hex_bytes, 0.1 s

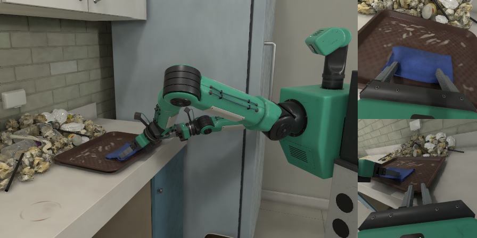R -76 447 1378, -96 23 -15, -16 0 99, 20. L -206 459 1220, -73 64 26, 33 0 94, 100. Camera 481, 0 25 97, 100 0 0

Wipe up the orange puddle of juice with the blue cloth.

7FE7FE806800800800D158907F08237EC7FC812168
